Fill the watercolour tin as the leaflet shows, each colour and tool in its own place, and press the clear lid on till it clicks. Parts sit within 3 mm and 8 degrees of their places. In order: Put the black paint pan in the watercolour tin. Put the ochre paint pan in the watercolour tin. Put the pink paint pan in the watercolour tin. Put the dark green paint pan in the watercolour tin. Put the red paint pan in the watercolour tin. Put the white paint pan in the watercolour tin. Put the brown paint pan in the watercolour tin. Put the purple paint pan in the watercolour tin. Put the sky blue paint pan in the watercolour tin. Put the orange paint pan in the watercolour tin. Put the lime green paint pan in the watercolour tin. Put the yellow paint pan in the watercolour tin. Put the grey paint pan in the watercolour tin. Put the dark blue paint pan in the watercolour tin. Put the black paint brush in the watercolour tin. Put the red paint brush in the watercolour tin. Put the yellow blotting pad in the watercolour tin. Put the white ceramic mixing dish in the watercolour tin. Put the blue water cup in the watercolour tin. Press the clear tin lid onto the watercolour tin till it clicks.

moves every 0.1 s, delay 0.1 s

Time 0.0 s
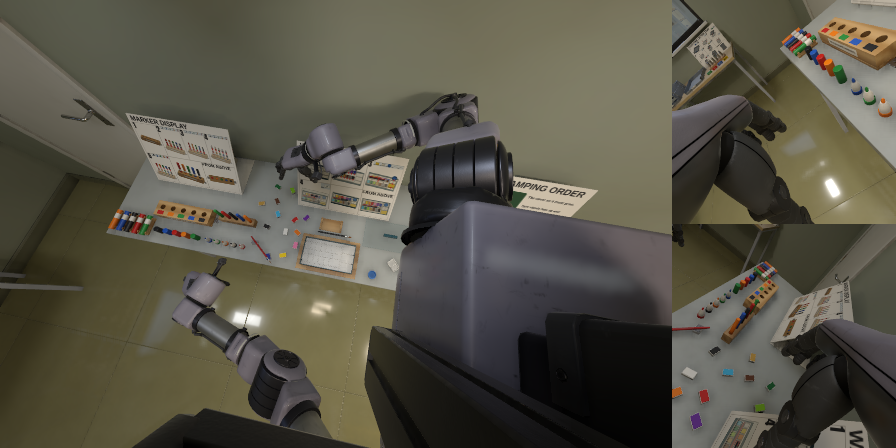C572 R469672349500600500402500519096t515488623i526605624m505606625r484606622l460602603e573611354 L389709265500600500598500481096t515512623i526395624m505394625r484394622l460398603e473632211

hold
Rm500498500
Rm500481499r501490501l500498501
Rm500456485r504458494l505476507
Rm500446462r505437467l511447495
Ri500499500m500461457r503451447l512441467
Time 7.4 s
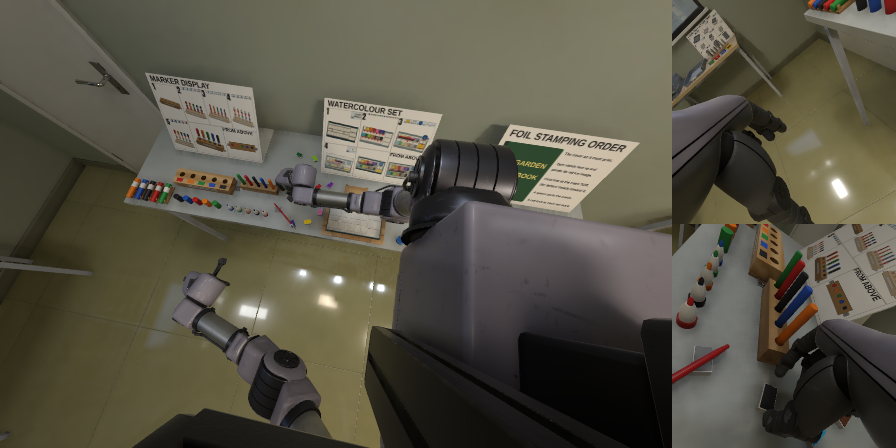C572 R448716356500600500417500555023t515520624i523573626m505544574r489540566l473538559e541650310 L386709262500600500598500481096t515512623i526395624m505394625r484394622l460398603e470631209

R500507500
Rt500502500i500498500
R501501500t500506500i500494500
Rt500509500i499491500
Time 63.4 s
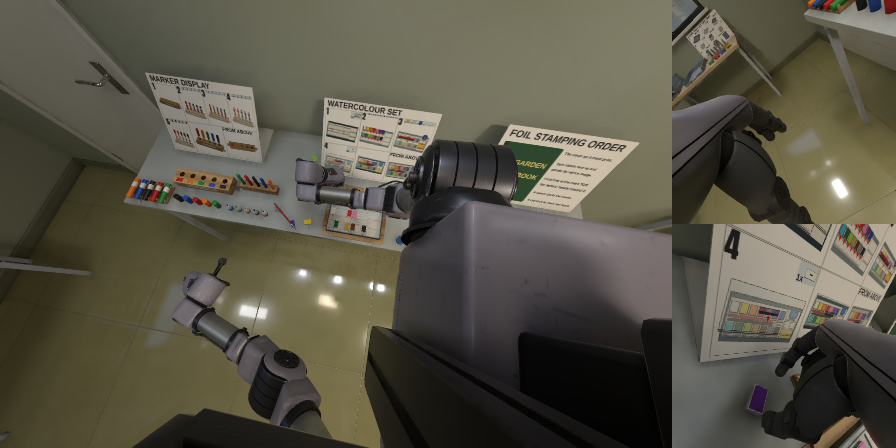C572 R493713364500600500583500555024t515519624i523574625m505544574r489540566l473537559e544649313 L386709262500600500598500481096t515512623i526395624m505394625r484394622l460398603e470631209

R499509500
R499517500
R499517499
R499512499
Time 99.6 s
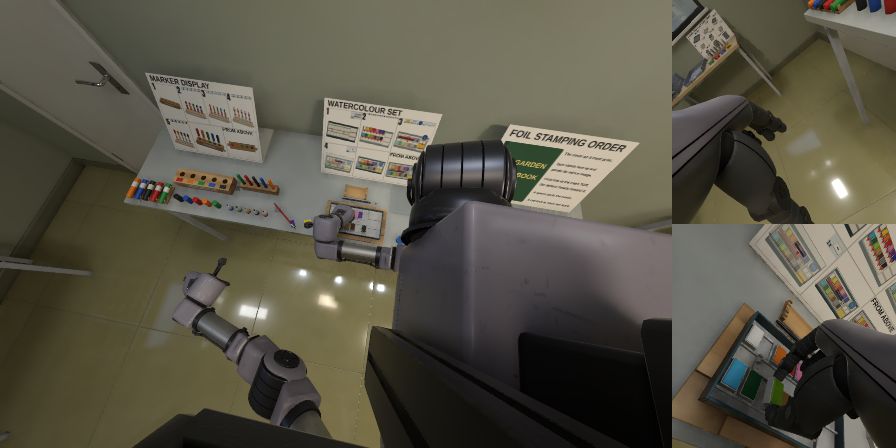C572 R504714319520597488531505595014t514526624i522566626m505545564r488542557l472539552e561650271 L386709262500600500598500481096t515512623i526395624m505394625r484394622l460398603e470631209

R500505501
R502502501501500498500
R502502501501500496500
R499502501502499490500
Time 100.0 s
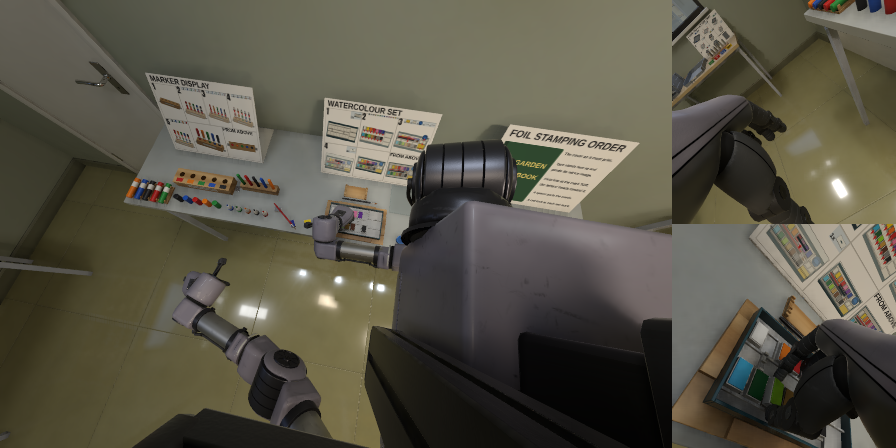C572 R504717320521597488533504594014t514526624i522566626m505544565r488542559l472539552e560650272 L386709262500600500598500481096t515512623i526395624m505394625r484394622l460398603e470631209

R497503500503498484500t500504499i500496499l500500501
R496502499502499487500t500502500i500499500l500500501
R499501500501500495500t500501500i500501500l500500499
Rt501499500i500501500l500500499
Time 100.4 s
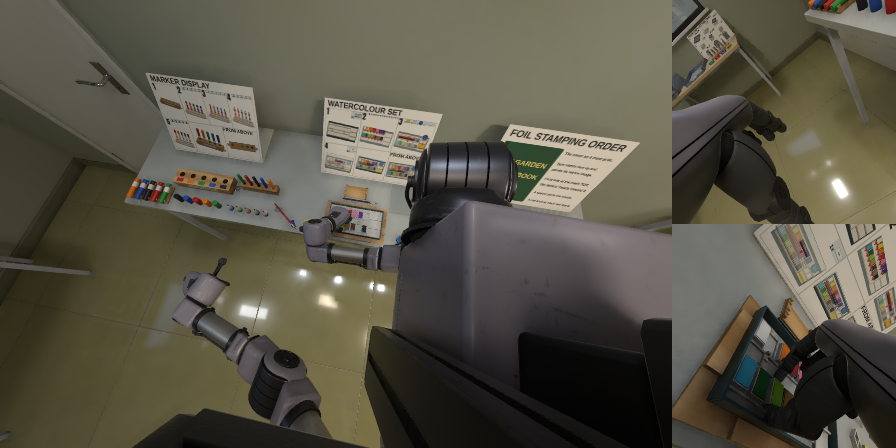C572 R504717320537592491532496595014t514526624i522566626m505544565r488542559l472539553e552652272 L385709262500600500598500481096t515512623i526395624m505394625r484394622l460398603e470631209

Rt501499500i500502500
Rt501499500i500502500
Rt501496500i500503500
Rt501495500i500503500
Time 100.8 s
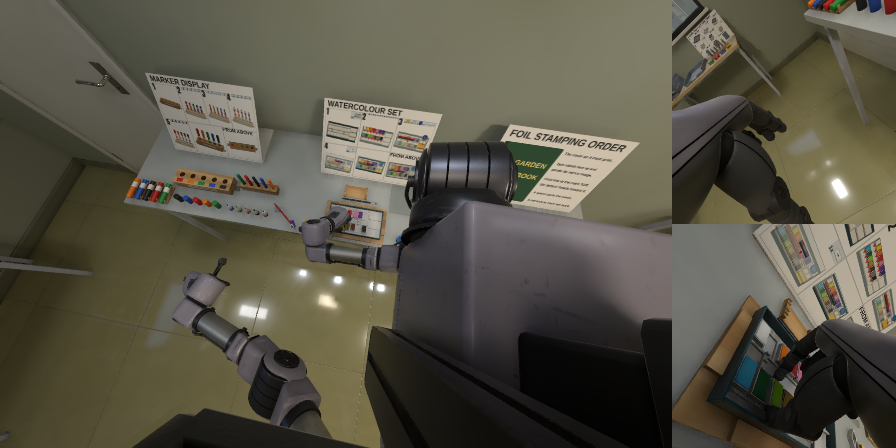C572 R504717320538592492532495595016t514524624i522568626m505544565r488542559l472539552e551652272 L386709262500600500598500481096t515512623i526395624m505394625r484394622l460398603e470631209

Rt501494500
hold
R500500499t501495500i500501500
R500498498
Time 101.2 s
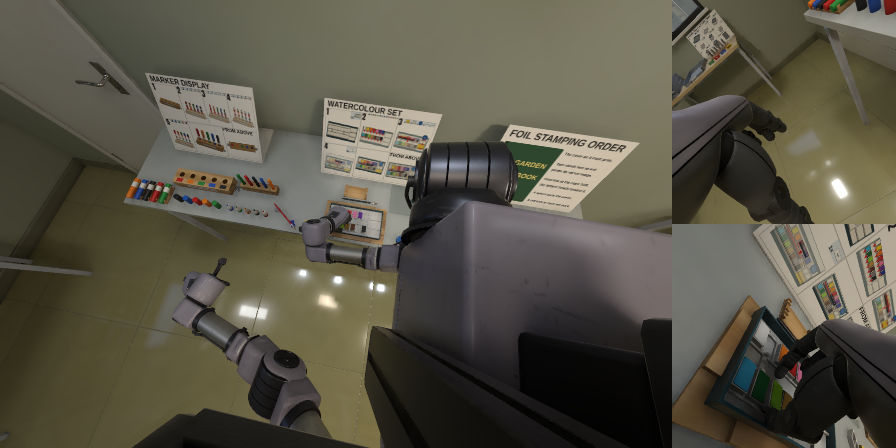C572 R504717320538592492532495595020t514522624i523571626m505544565r488542559l472539552e551652272 L386709263500600500598500481096t515512623i526395624m505394625r484394622l460398603e470631209

R500496498t501495501
Rt501495501
hold
Rt500495501
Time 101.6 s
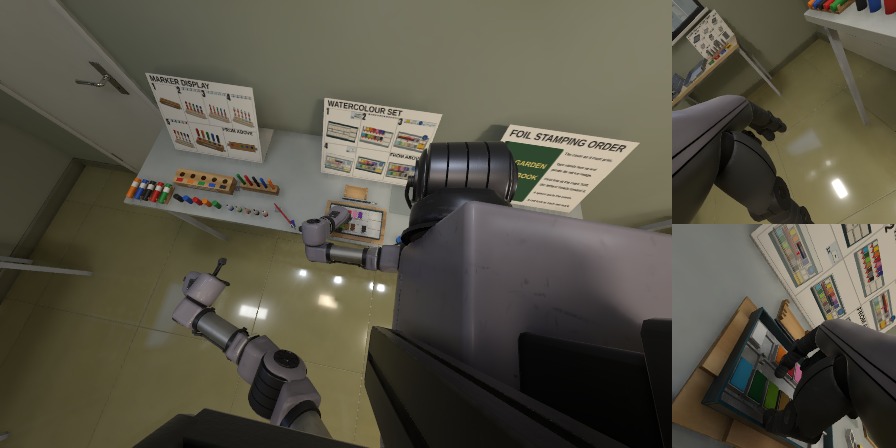C572 R504716320538592492532495595022t515521624i523571626m505544565r488542559l472539552e552652272 L386709263500600500598500481096t515512623i526395624m505394625r484394622l460398603e470631209

hold
R499499499500499500500
R496493499500495501500t499495500
R493487499500489502500t499494500i500502500m500500501r500500501l500500501
R488489499500480504500t499494500i500503500m500499505r500499504l500499504
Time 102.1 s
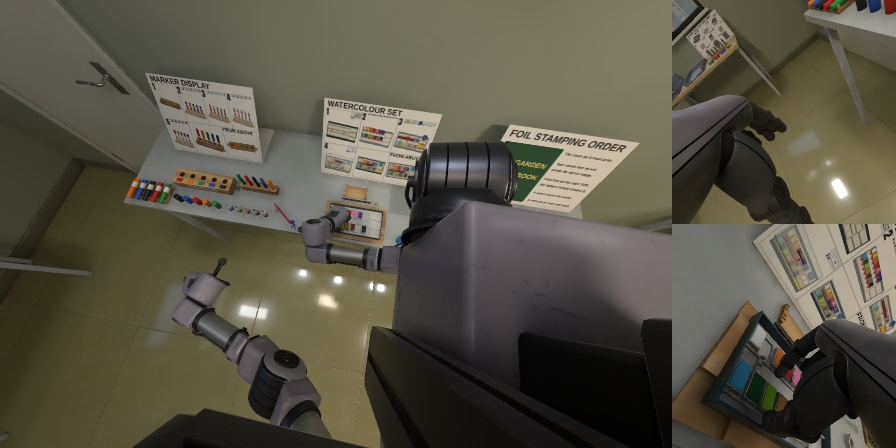C572 R503714320537593494527495596025t515518625i523572626m505544565r488542559l472539552e552652271 L386709262500600500598500481096t515512623i526395624m505394625r484394622l460398603e470631209

R483496500500472506500t500501500i500502500m500500506r500499505l500499505
R481499500500468507500t500503500m500500506r500499505l500499505
R481500500499468508500m500500504r500499503
R480500500498467508500t500502500r500499502
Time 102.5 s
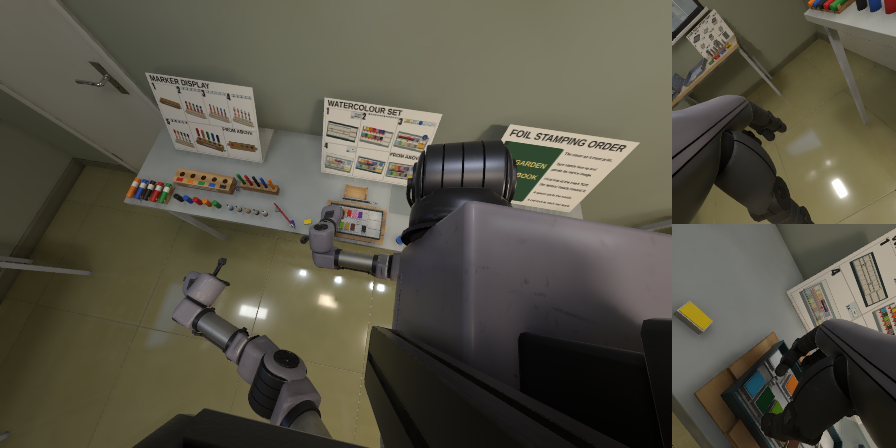C572 R495712320530595507487497599026t515517625i523574626m505544572r489541564l473538558e558649266 L386709262500600500598500481096t515512623i526395624m505394625r484394622l460398603e470631209

R481500501497468507500l500500501
R481500502496468506500r500500501
R480500502495468506500
R480499502495467506500
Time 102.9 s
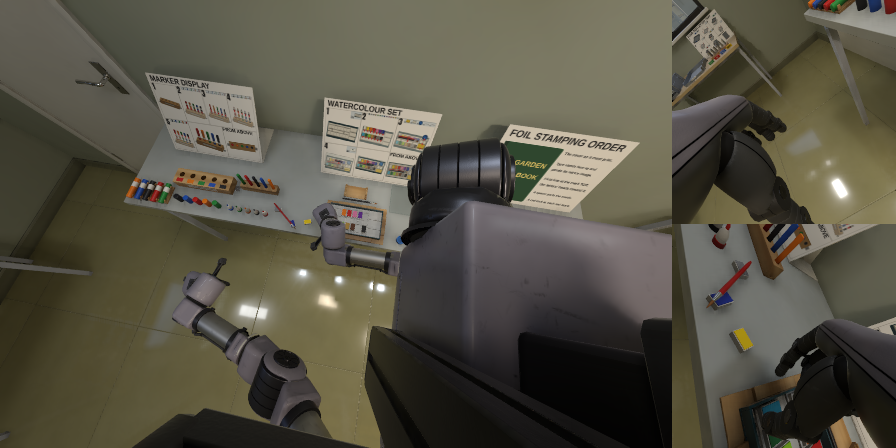C572 R486712321516598513443499582025t515518625i523574626m505543574r489540566l473538559e567647267 L386709262500600500598500481096t515512623i526395624m505394625r484394622l460398603e470631209

R480499502494467506500
R481499502494468504500
R480499503494468503500
R479499503493468503500
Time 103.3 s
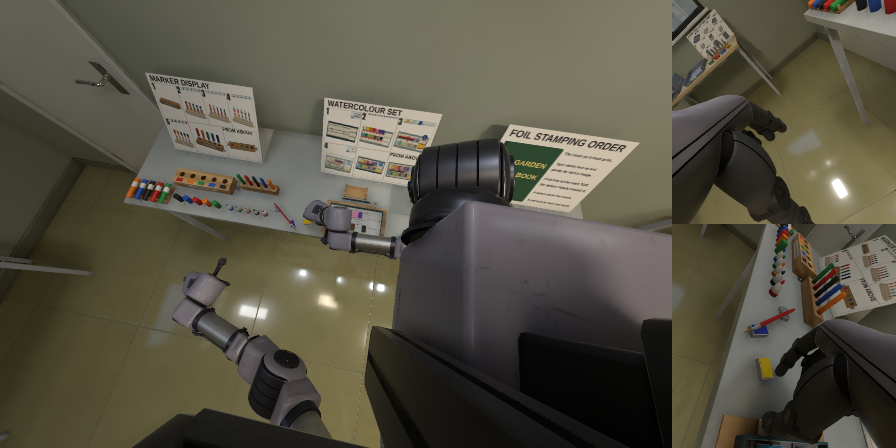C572 R478712321505599510411500546025t515518625i523574626m505543574r489540566l473538559e572647278 L386709262500600500598500481096t515512623i526395624m505394625r484394622l460398603e470631209

R479500503492468502500
R482501503493473501500
R486502502495480501500
R493502500497489500500
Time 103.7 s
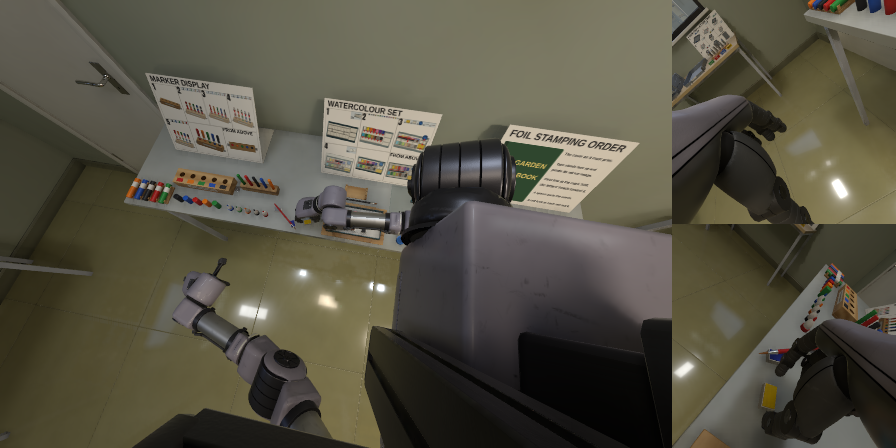C572 R469713322500600502400500505025t515518625i523574626m505543574r489540566l473538559e569647296 L386709263500600500598500481096t515512623i526395624m505394625r484394622l460398603e470631209

hold
R500500500
hold
R500501500
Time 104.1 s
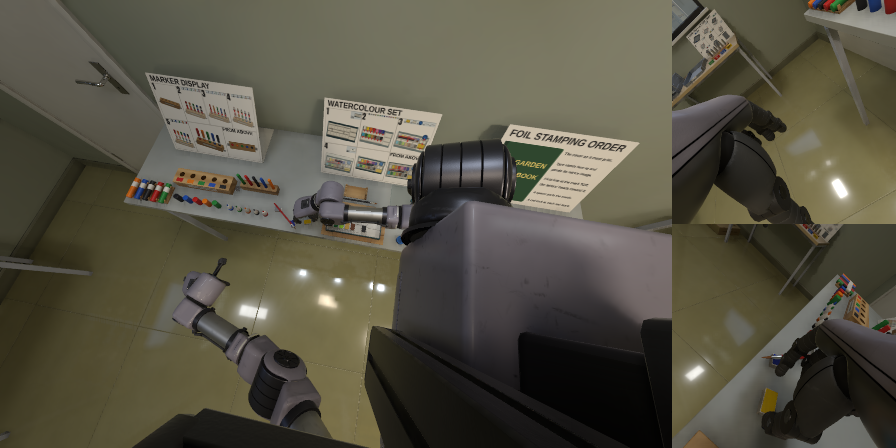C572 R468713322500600500400500499025t515518625i523574626m505543574r489540566l473538559e568647300 L386709262500600500598500481096t515512623i526395624m505394625r484394622l460398603e470631209

R500508500
R501515501500501501500
R501516501
R500513500
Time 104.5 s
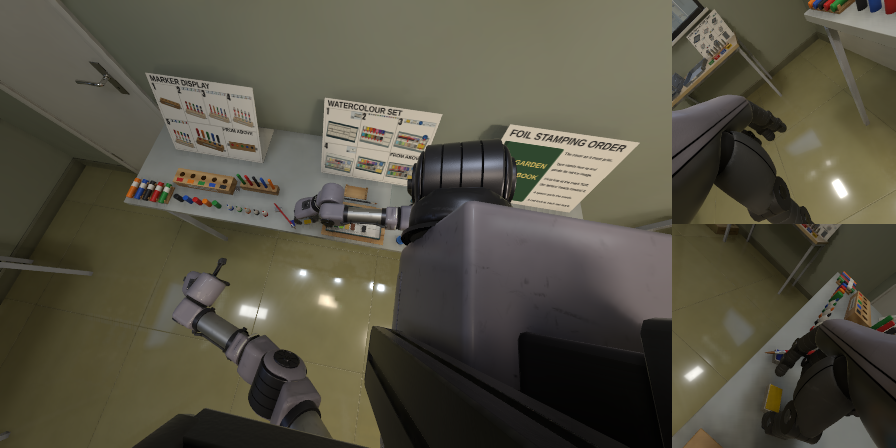C572 R469717322500600500400500500025t515518625i523574626m505543574r489540566l473538559e567647300 L386709262500600500598500481096t515512623i526395624m505394625r484394622l460398603e470631209

R499507500
R500502500t500502500i500498500
R501501500t500506500i499494500
Rt500509500i499491500
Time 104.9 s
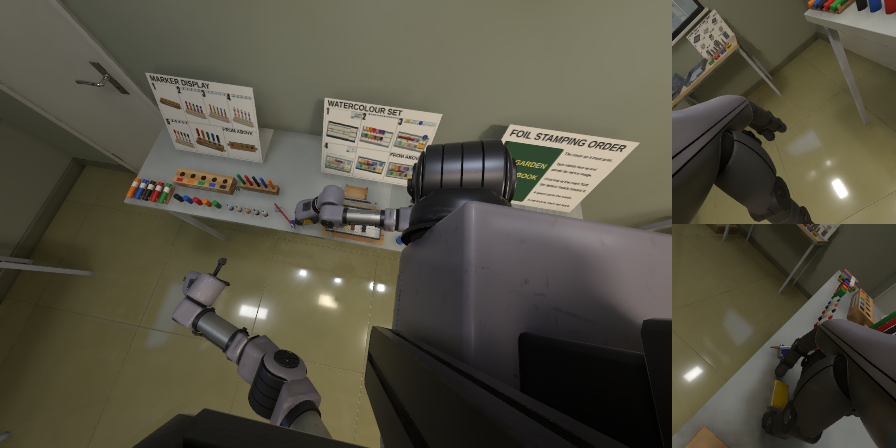C572 R469720322499600500400499500023t515519625i523573626m505543574r489540566l473538559e566648299 L386709262500600500598500481096t515512623i526395624m505394625r484394622l460398603e470631209

Rt500505500i499494500
Rt500505500i499494500
Rt501503499i500496499
Rt501509498i499492497m500500498r500500498l500500499
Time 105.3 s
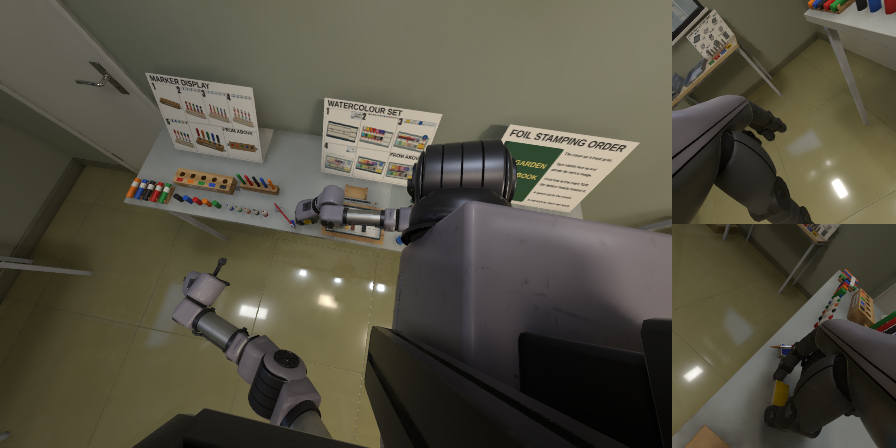C572 R469720322500600500400500500015t515525625i522566626m505543574r489540566l473538559e566648299 L386709262500600500598500481096t515512623i526395624m505394625r484394622l460398603e470631209

Rt501513496i499488495m500500497r500500497l500500497
R500498500500499500500t501514496i499487496m500500497r500500497
R502488501501494500500m500500497r500500497l500500498
R507479502503487499500t503513497m500500497r500500497l500500498
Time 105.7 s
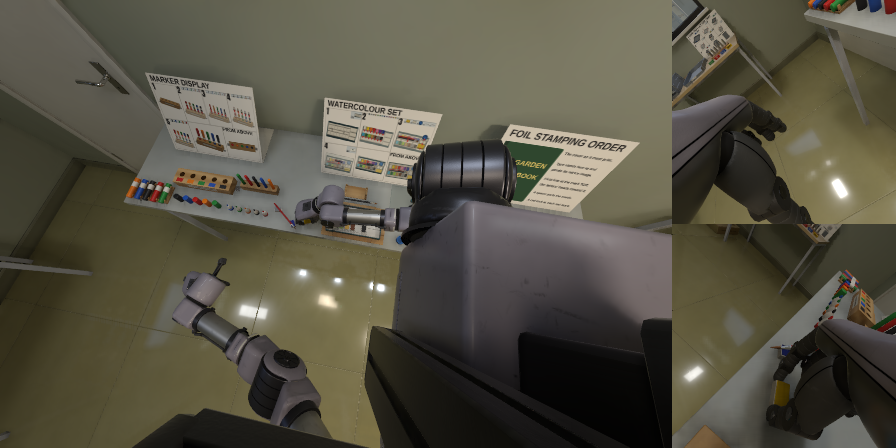C572 R469719322500600500400500498013t513526624i522565625m505543571r489540563l473538556e566648299 L386709262500600500598500481096t515512623i526395624m505394625r484394622l460398603e470631209

R517480505506478500500m500500497r500500497l500500498
R527487508507472500500m500500497r500500497l500500498
R533493510508469501500
R533497510508469502500m500500497r500501497l500501498
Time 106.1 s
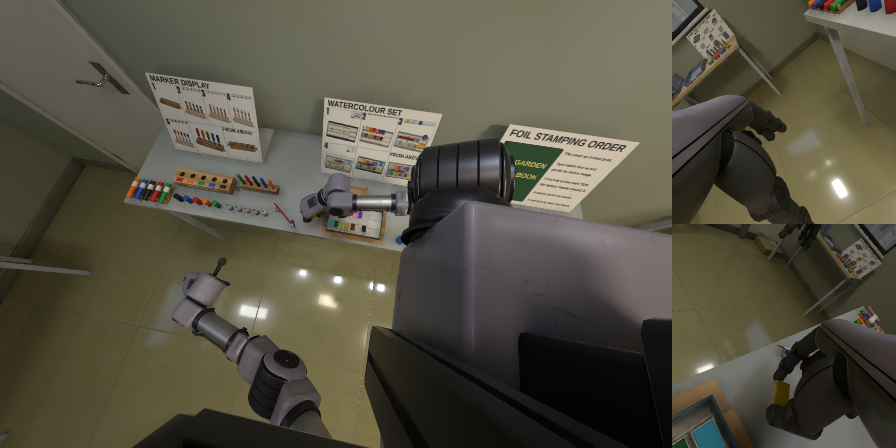C572 R477712325498600509407502465013t514527624i522565625m505543567r489540559l473538554e574642310 L386709262500600500598500481096t515512623i526395624m505394625r484394622l460398603e470631209

R534500510507468503500
R535501510507468504500
R536502512507468505500m500501498r500501499l500501498
R535503511506469505500
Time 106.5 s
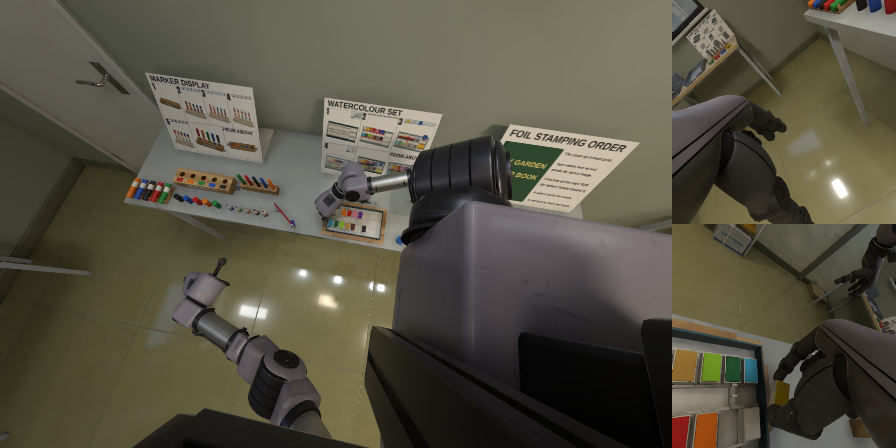C572 R491712330486597518433504426013t514527624i522565625m505544564r488541557l473539552e582627328 L386709263500600500598500481096t515512623i526395624m505394625r484394622l460398603e470631209

R528506509504474505500
R520508507503480504500
R511505504502488502500
R504502502
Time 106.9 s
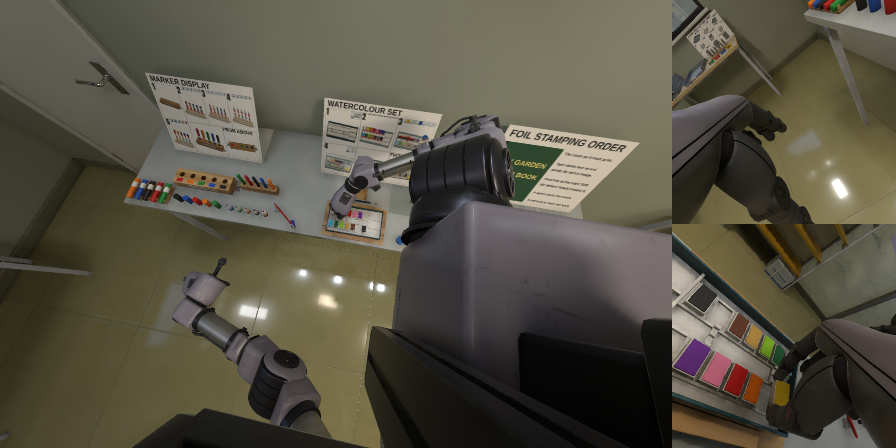C572 R502714333473595517463506407013t514527624i522565625m505544563r488542556l472540551e584615340 L386709262500600500598500481096t515512623i526395624m505394625r484394622l460398603e470631209

hold
R500500500
R500501500499500500500
R501505500499501503500
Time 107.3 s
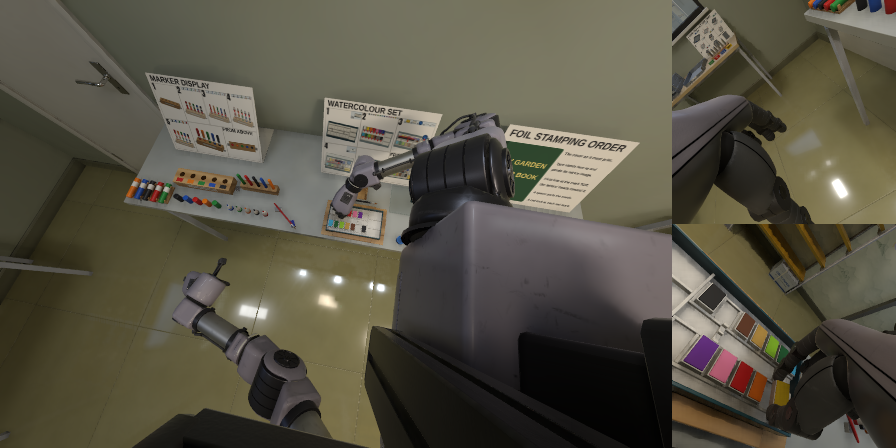C572 R502714333473595517464506407013t514527624i522565625m505544563r488542556l472540551e583615341 L386709262500600500598500481096t515512623i526395624m505394625r484394622l460398603e470631209

R501509499500502505500
R501508499
R500505499500501500500
R499502499499501493500
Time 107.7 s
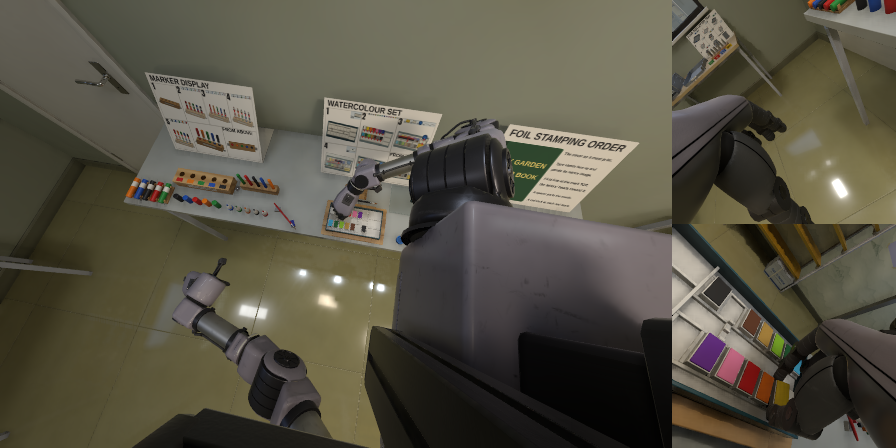C572 R502717333469594517462504408013t514526624i522565625m505544563r488542556l472540551e584616338 L386709262500600500598500481096t515512623i526395624m505394625r484394622l460398603e470631209

R498502498497501485500
R497503500493502481500
R496503502490502481500t503510498i499491497r500501500
R498502502492501488500t501504499i500498499
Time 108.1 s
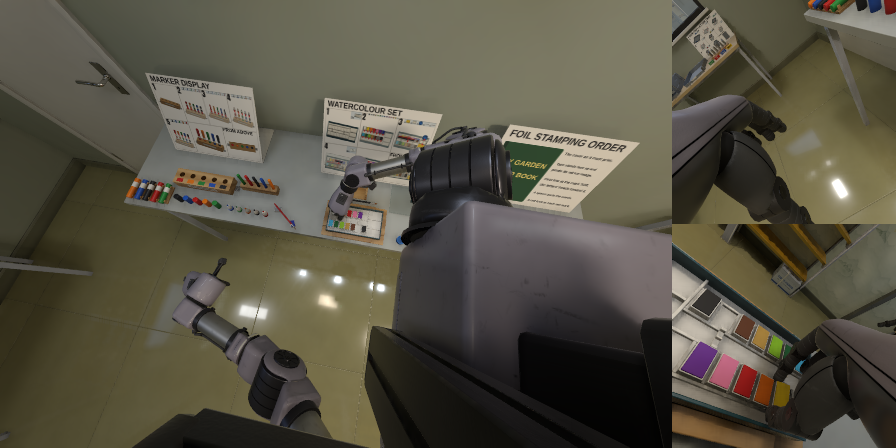C572 R502718333489599510461505408014t514525624i522564625m505544563r488542556l472540551e580621337 L385709262500600500598500481096t515512623i526395624m505394625r484394622l460398603e470631209

Rt500501500i500501501r500499500
Rt500501500i500502501r500499500
Rt500499500i500501500
Ri500501500
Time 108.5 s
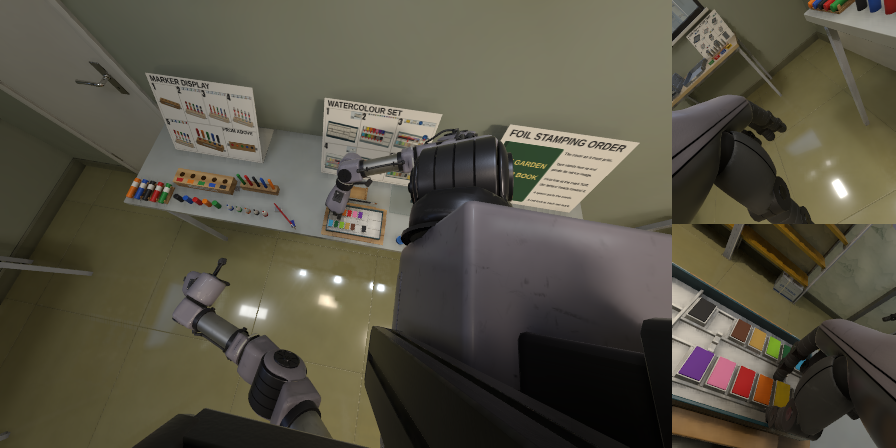C572 R502718333496600505461503408016t513525624i522566626m505544563r488542556l472540551e575624337 L386709262500600500598500481096t515512623i526395624m505394625r484394622l460398603e470631209

Rt500497500i500504500
Rt500495500i500505500
hold
Rt501495500
Rt501495500
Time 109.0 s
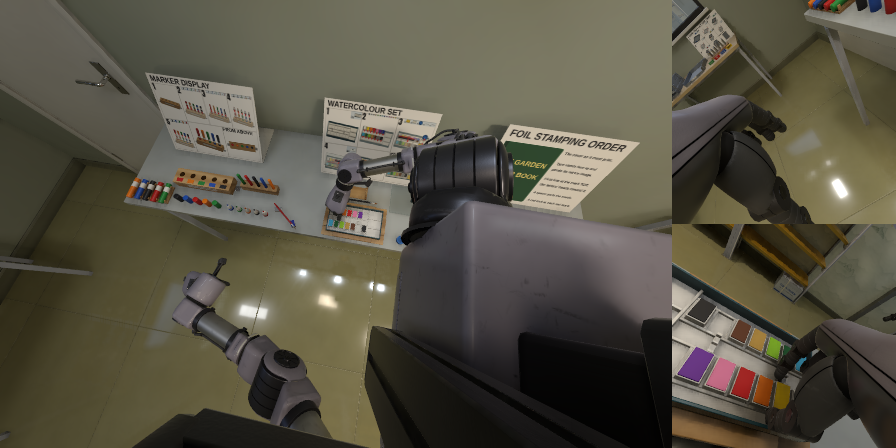C572 R502718333496600505461503408019t513523624i523570625m505544563r488542556l472540551e575624337 L386709262500600500598500481096t515512623i526395624m505394625r484394622l460398603e470631209

R501498501
R501496501t501495500
Rt501495500
Ri500499500
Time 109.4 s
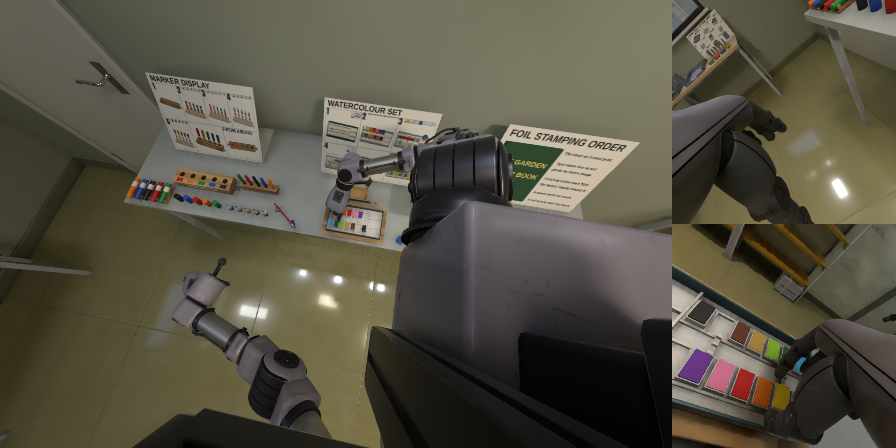C572 R502717333496600505461503408021t514521624i523571625m505544563r488542556l472540551e576623338 L386709262500600500598500481096t515512623i526395624m505394625r484394622l460398603e470631209

Rt500495501
R500500501t499496501
R499498501500501499500
R493490500500504499500
R483482500500508500500t500498501i500499500m500499512r500498510l501498509
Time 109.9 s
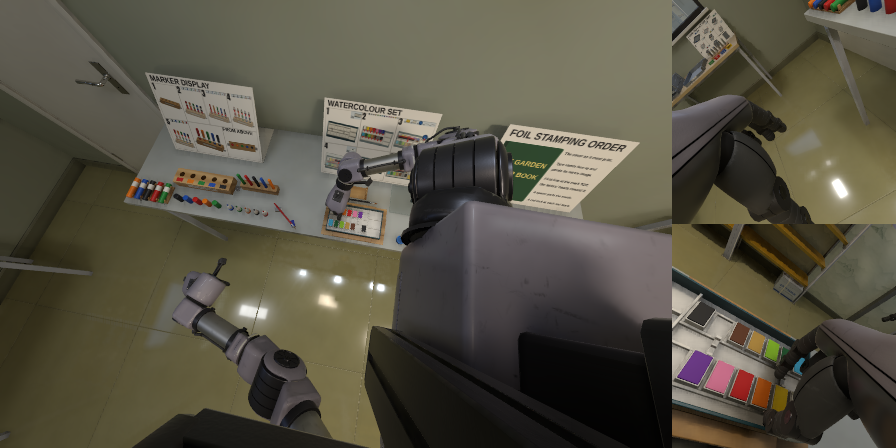C572 R502717333497600505460503408022t515520624i523570625m505544563r488542556l472540551e576623338 L386709262500600500598500481096t515512623i526395624m505394625r484394622l460398603e470631209

R467486499499514500500t501506500i500496500
R453494497499520500500t501510500i500496500
R447499495498523500500t501506500i500496500
R446500496498524500500t500505500i500496500
